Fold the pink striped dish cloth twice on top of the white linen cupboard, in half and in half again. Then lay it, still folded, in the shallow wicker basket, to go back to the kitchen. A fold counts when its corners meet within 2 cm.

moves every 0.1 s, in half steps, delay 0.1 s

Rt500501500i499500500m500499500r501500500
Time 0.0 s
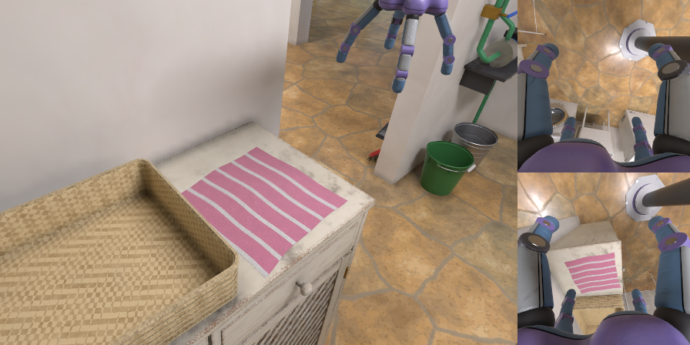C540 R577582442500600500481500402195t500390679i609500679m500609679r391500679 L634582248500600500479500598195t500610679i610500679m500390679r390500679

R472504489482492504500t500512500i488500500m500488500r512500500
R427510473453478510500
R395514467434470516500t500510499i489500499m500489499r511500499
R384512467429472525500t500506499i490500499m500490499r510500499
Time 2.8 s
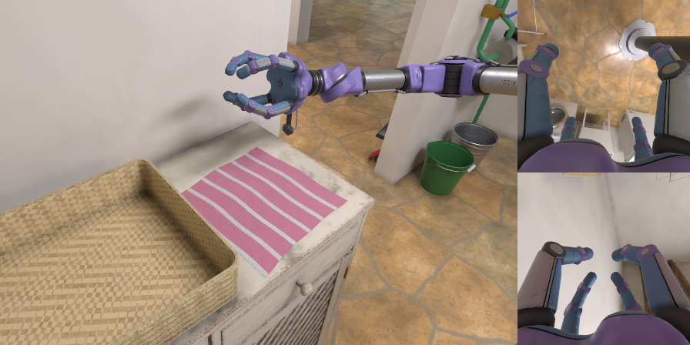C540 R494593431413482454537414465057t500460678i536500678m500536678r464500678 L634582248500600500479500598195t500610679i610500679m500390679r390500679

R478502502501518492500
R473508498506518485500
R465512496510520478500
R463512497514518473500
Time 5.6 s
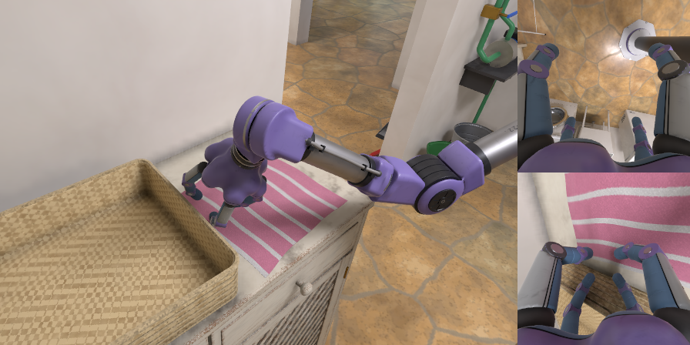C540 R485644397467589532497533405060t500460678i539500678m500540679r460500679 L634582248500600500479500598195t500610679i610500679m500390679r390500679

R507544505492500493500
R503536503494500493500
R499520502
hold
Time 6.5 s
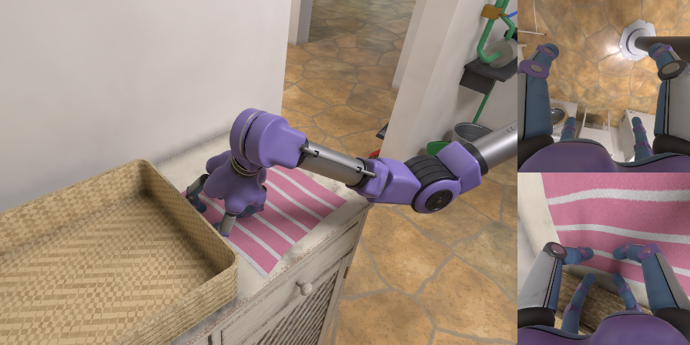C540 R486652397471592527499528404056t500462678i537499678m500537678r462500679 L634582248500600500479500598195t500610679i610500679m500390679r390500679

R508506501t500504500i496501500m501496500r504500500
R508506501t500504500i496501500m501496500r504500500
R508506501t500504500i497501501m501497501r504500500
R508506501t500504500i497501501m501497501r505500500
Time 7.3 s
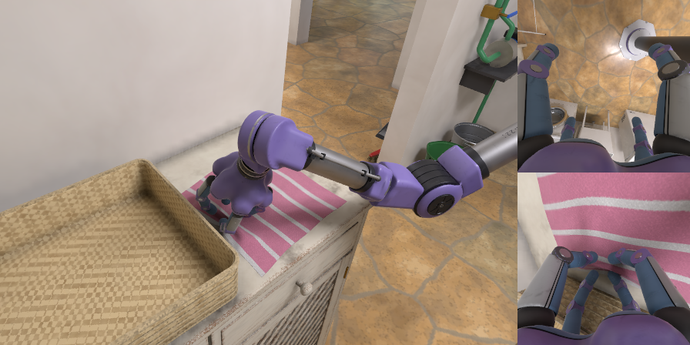C540 R489653398471592527499528404034t500472678i524499678m499525678r472500679 L634582248500600500479500598195t500610679i610500679m500390679r390500679

R508506501t500504500i497501501m501497501r505500500
R508506501t500504500i497501501m501497501r505500500
R508506501t500504500i497501501m501497501r505500500
R508508501t500504500i497500501m502497501r505500500
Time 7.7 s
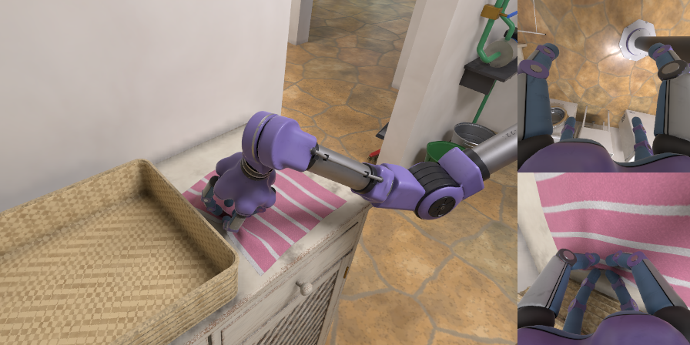C540 R491653398471592527499528404024t500476679i519500678m498520678r477500679 L634582248500600500479500598195t500610679i610500679m500390679r390500679

R508506501t500504500i497500501m502497501r505500500
R508506501t500504500i497501501m502497501r506500500
R506506500t500504500i497501501m502497501r506500499
Rt500505500i497501501m502497501r506500499
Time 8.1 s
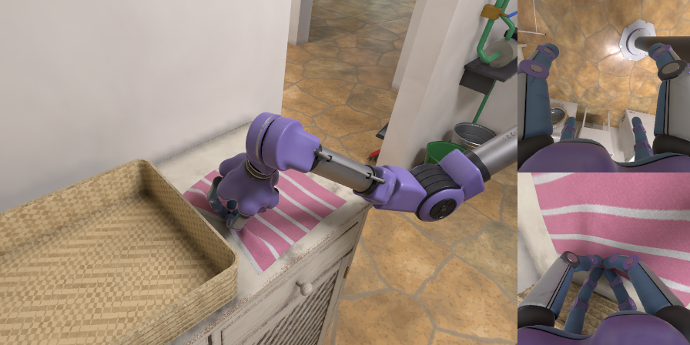C540 R492654398471592527499528404012t500482679i512499678m498513678r484500679 L634582248500600500479500598195t500610679i610500679m500390679r390500679

Rt500505500i497501501m502497501r506500500
Rt500505500i496501500m503496500
Rt500506500i494501501m503495500r507500499
Rt500507499i499502499m503498499r510500500
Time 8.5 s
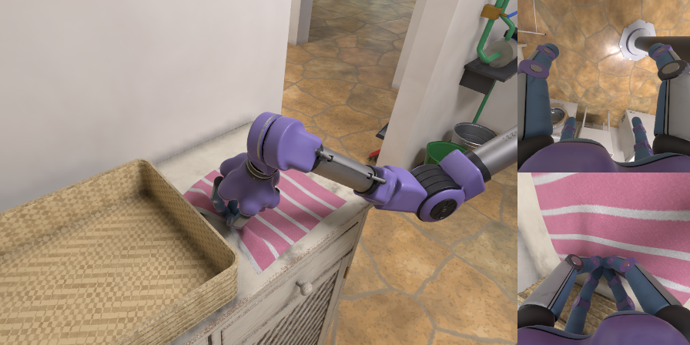C540 R493654398471592527499528404007t500486680i510498680m497512680r486500681 L634582248500600500479500598195t500610679i610500679m500390679r390500679

Rt500508499m503499499r511500499
Rt500509498r512501497
Rt500510499
Rt500510498i495501498m503495498r511500496
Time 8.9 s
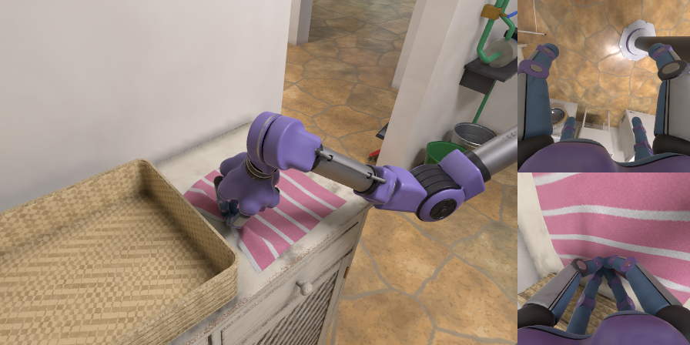C540 R493653398471592527499528404005t500489682i511500680m497513680r489500684 L634582248500600500479500598195t500610679i610500679m500390679r390500679

Rt500510493i489500495m503489495r516500492
Rt500512492i486500494m502486494r519500491
Rm502486493
hold
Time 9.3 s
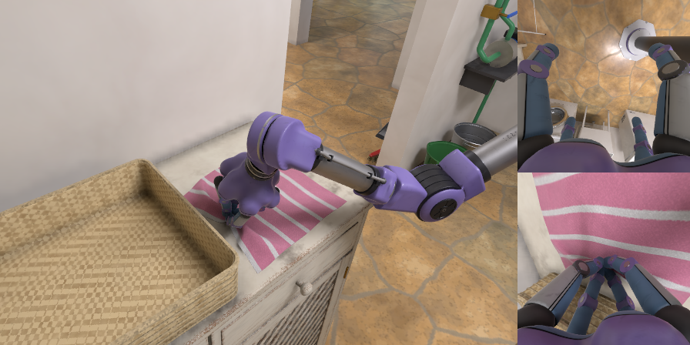C540 R493653398471592527499528404003t500490682i511499680m498512680r491500683 L634582248500600500479500598195t500610679i610500679m500390679r390500679

Ri487501493
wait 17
R506490507497498501500t500516491i483501490m503482490r523500488
R512472513497498503500t500526484i469501479m503469479r539500476
R518462522496498505500t500536474i456500463m503455464r554500459
R523464524496498505500t500538471i453500459m503453459r557500454
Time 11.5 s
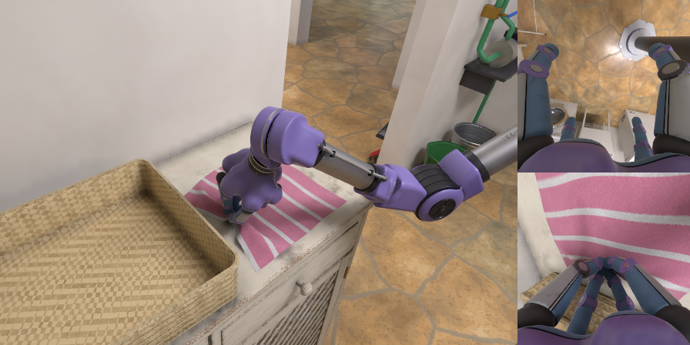C540 R494651399470592525499527404002t500490682i510500680m497512680r491500683 L634582248500600500479500598195t500610679i610500679m500390679r390500679

R527474531496496505500i453500459r556500454
R533482536494496504500
R540490543494498504500m502453459
R543494546496498505500
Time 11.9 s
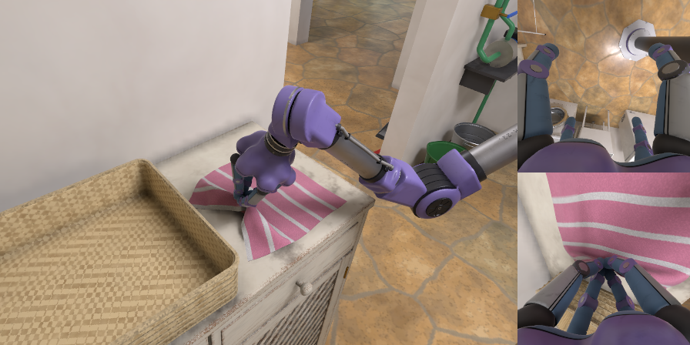C540 R500645405465591522501523403001t500491681i510500680m498512680r492501683 L634582248500600500479500598195t500610679i610500679m500390679r390500679

R542498548497498503500
R542500548495498502500
R542502548495498502500
R541502545494496504500
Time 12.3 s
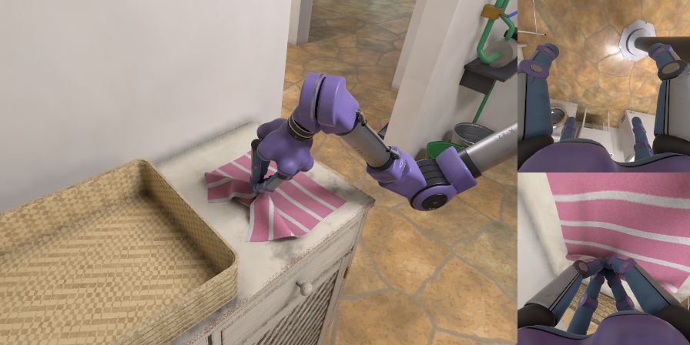C540 R509644415461590518502520402001t500491681i510500680m498512680r492501683 L634582248500600500479500598195t500610679i610500679m500390679r390500679

R539504545494496504500
R537506544494498504500
R538506542494498504500
R535504539497498503500
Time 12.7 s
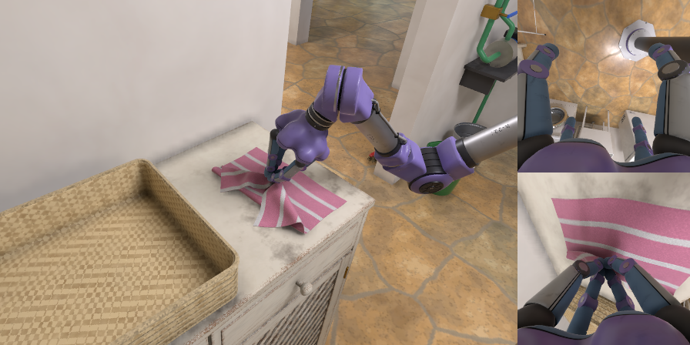C540 R517645424457589514503517401001t500491681i510500680m498512680r492501683 L634582248500600500479500598195t500610679i610500679m500390679r390500679

R523502524497498501500
hold
Rt500532477i459500467m502458467r550499463
R497500501t500527482i466500475m502465475r542499472
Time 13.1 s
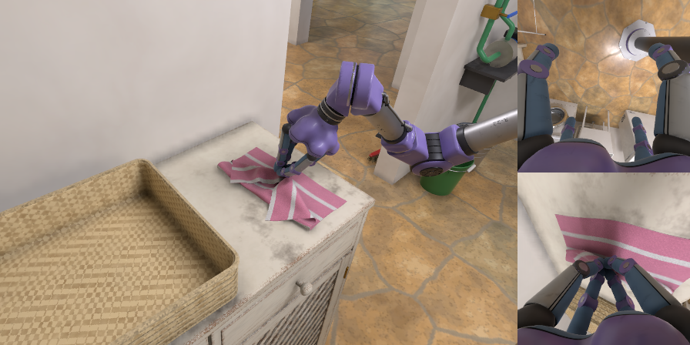C540 R522645429455589512504515401001t500491681i510500680m498512680r492501683 L634582248500600500479500598195t500610679i610500679m500390679r390500679

Rt500521487i474500483m502473483r533499480
Rt500520487m502474483r532499481
Rt500524484i470500479m502469479r537499476
Rt500527482i465500475m502465475r542500472
Rt500530479i462500471m502461471r547500467
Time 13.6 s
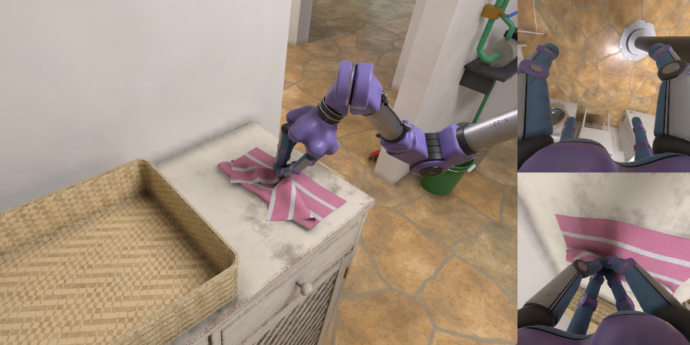C540 R522645429456589512504515401001t500491681i510500680m498512680r492500683 L634582248500600500479500598195t500610679i610500679m500390679r390500679

Rt500533476i458500466m502458466r551500462
Rt500536473i455500461m502454461r554500456
Rt500537472i453500459m502453459r556500454
hold
Ri454500460m502454460r555500455
R503506503497498503500t500531478i460500468m502460468r548500464
R506514507490494509500t500526484i467500477m502467477r540499474
R510520508484490513500t500522487i472500482m502472482r534499479
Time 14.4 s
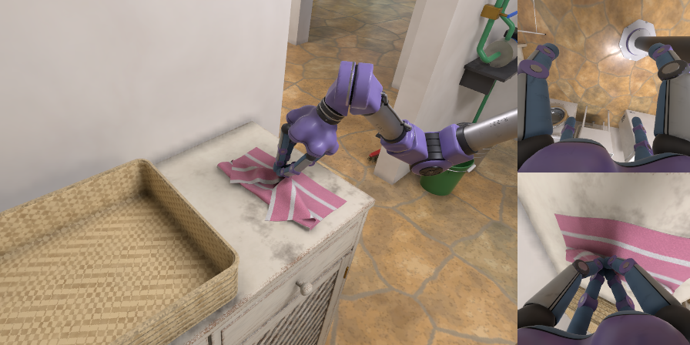C540 R522646429455589511504514401001t500491681i510500680m498512680r492501683 L634582248500600500479500598195t500610679i610500679m500390679r390500679

R512520509482490514500t500525483i468500477m502468477r539500474
R510518508482490513500t500529481i463500473m502463473r544500470
R507514509484490513500t500532478i459500468m502459469r548500465
R506510507487490512500t500536473i454500461m502454461r554499457
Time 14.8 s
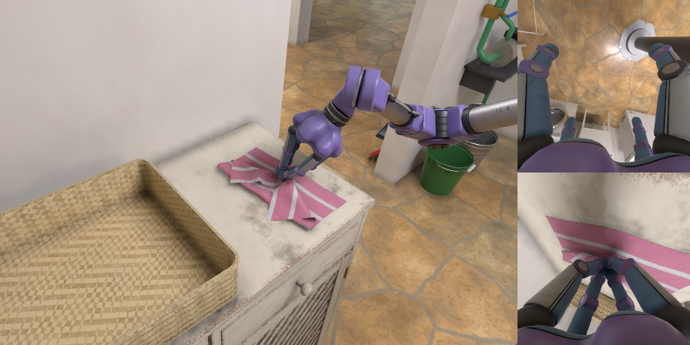C540 R524650431447585499509505401002t500491681i510500680m498512680r492501683 L634582248500600500479500598195t500610679i610500679m500390679r390500679

Rt500537472i453500458m502453459r556499454
Rr555499454
Rr555499454
Rr555499454
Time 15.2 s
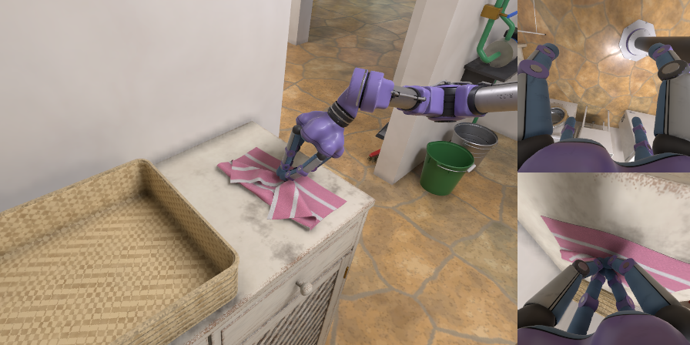C540 R524651431442581492513500401001t500491681i510500680m499512680r493501682 L634582248500600500479500598195t500610679i610500679m500390679r390500679

Rr555499454
Rr555499454
Rt500536472i454500459m501454460r555499455
Rt500525482i465500472m501465472r541499471
Rt500502495i490500490m501489490r513499488
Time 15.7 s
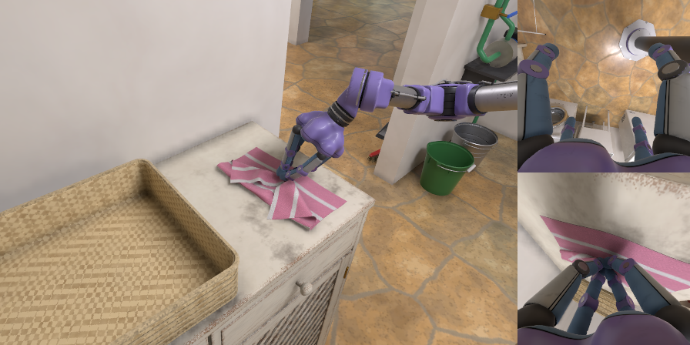C540 R524651431443581492514500401001t500491681i510500680m499512680r493501682 L634582248500600500479500598195t500610679i610500679m500390679r390500679

Rt500488499i510500498m501508498r488499496
Rt500486500i513501499m502511499r485500497
Rt500491500i513502501m502513501r480500498
Ri508501501m501507501r490500500
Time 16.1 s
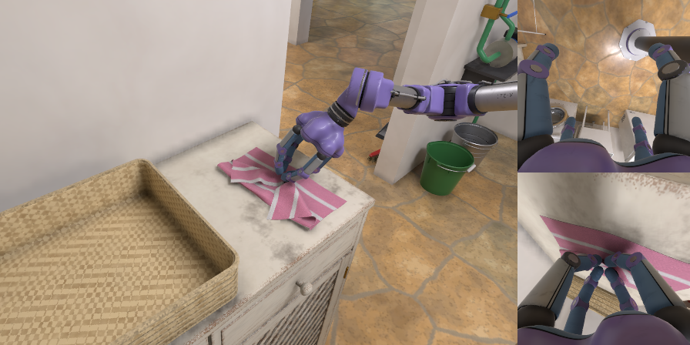C540 R524651431443581492514500401016t500481679i516499677m499516677r486500678 L634582248500600500479500598195t500610679i610500679m500390679r390500679

Rt500500499i502500501m500502501r498500500
R501498498498498499500t500494500i505500501m500505501r496500500
R503478499498492493500t500482500i516500501m500517501r484500500
R504458495497484484500m500516500
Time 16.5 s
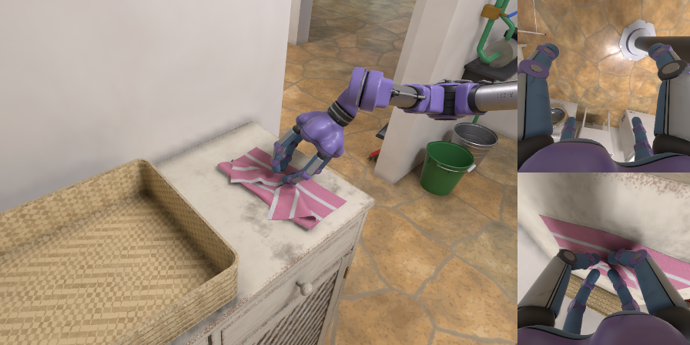C540 R525651431443582490515499401031t500474679i526500679m500525679r475500679 L634582248500600500479500598195t500610679i610500679m500390679r390500679

R501452479495478479500
R498460461492474476500i505500500
R492472441490472475500
R489480427488470474500
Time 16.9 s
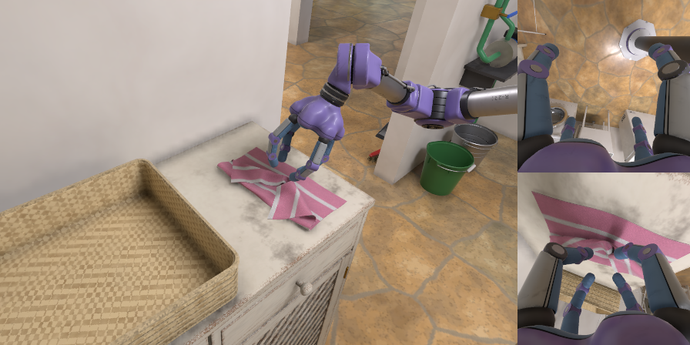C540 R525642425459589478530491405060t500460679i539500679m500540679r460500679 L634582248500600500479500598195t500610679i610500679m500390679r390500679

R490490413488470476500
R489500404487470478500
R487510399488472481500
R486518401489476485500
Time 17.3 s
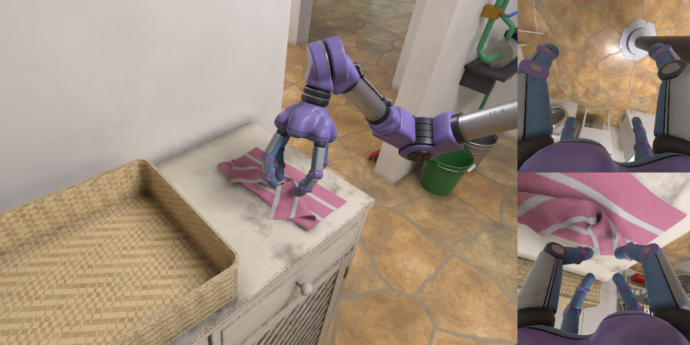C540 R524640406480591463547475415060t500460679i540500679m500540679r460500679 L634582248500600499479501598195t500610679i610500679m500390679r390500679

R493516429493484491500
R499506470
hold
hold
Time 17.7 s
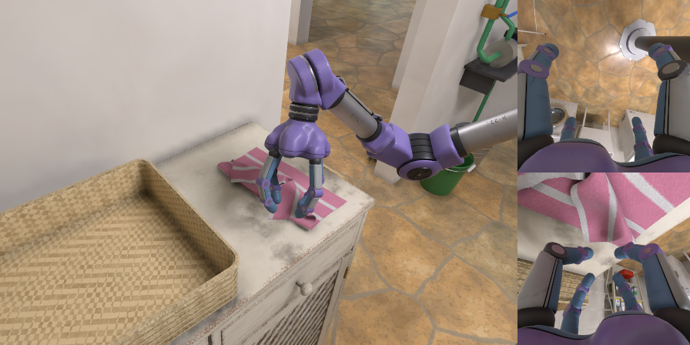C540 R523643394490590457553469421060t500460679i540500679m500540679r460500679 L634582248500600500479500598195t500610679i610500679m500390679r390500679

R493516495499500497500
R486530491498498495500
R486534492496498492500
R491528496496498492500
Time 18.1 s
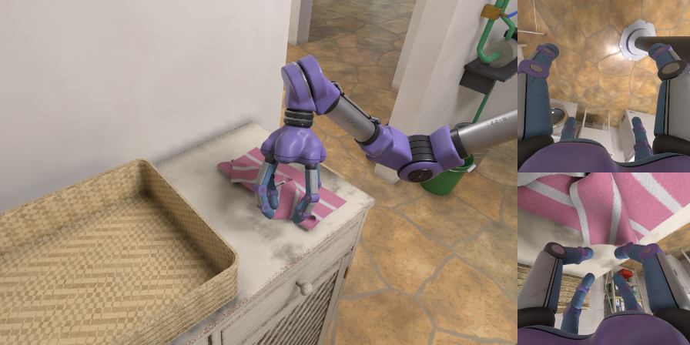C540 R521647393492590456553467422060t500460679i540500679m500540679r460500679 L634582248500600500479500598195t500610679i610500679m500390679r390500679

R496524499499498491500
R498522499501498492500
R498514499
hold
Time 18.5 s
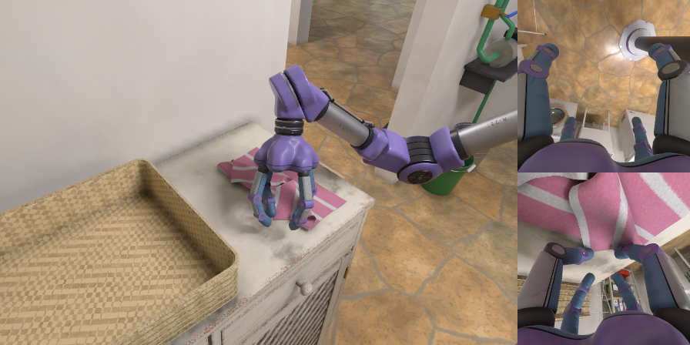C540 R520651393498590456552463423058t500462678i540500679m500540679r460500679 L634582248500600500479500598195t500610679i610500679m500390679r390500679

R501506498499500497500t500497501
Rt500496501
hold
R502504501t500495502
R502496501500500500500t500495502
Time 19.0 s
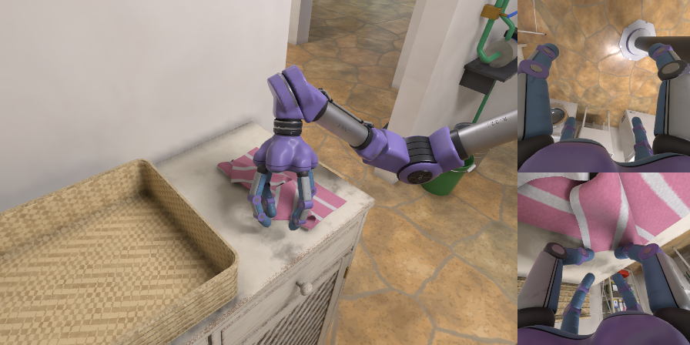C540 R520651393499590456552463423058t500463678i540500679m500540679r460500679 L634582248500600500479500598195t500610679i610500679m500390679r390500679

R502490501499498502500t500495502
R503488503500492506500t500495502
R506492507501486509500t500500501
R504502506502488507500t500502499
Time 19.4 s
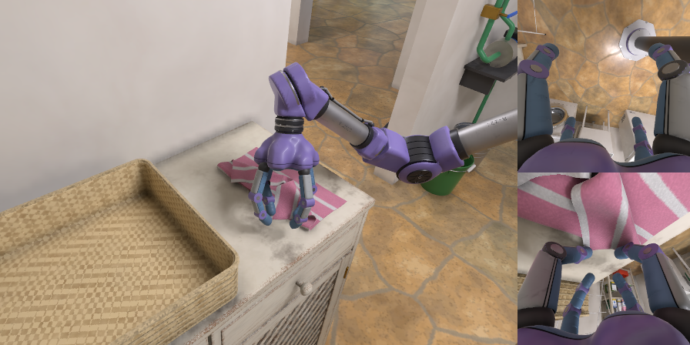C540 R520650393498590456555464425063t500457680i540500679m500540679r460500679 L634582248500600500479500598195t500610679i610500679m500390679r390500679

R503510503500494504500t500503499
R502514501
R500512500
R500508500
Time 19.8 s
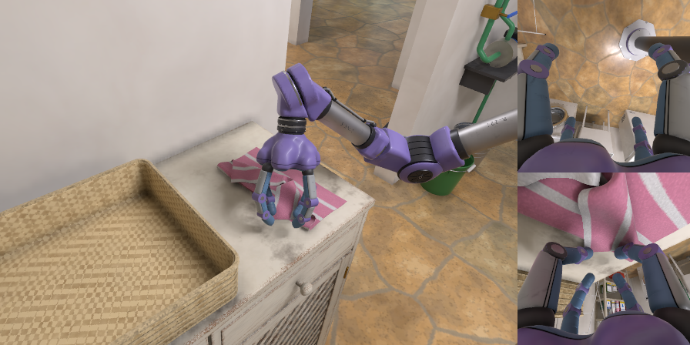C540 R521651394497590456560467428060t500460679i540500679m500540679r460500679 L634582248500600500479500598195t500610679i610500679m500390679r390500679

R500506500
hold
Rt500498501
Rt500503501i495499500m500495500r505500500
R504506501
R506506502t500504500i495499500r505500500
